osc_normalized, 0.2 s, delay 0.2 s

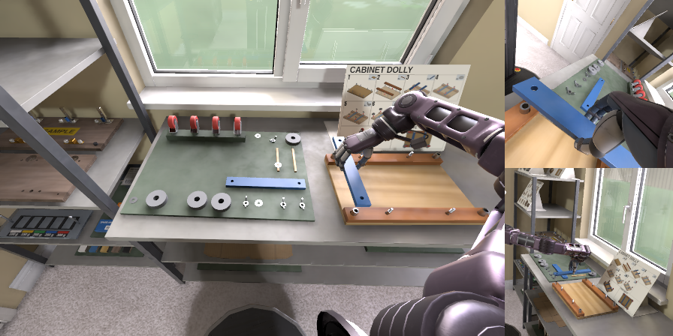R 429 -394 113, -10 3 -99, 26 97 0, 30, tips 12 16 104, 17 59 105, 3 59 105, -11 60 102, -23 55 92. Base. Head -15 49. Camera 126 -21 555, 63 -17 -75, -26 -97 0

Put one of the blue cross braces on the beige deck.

[0.000, -0.002, -0.001, 0.000, 0.000, 0.000, 0.62, 0.000, 0.000, 0.000, 0.000, 0.000, 0.000, 0.000, 0.000, 0.000, 0.000, 0.000, 0.000, 0.000, 0.000, 0.000, -0.088, -0.306, 0.000, 0.000, 0.000]
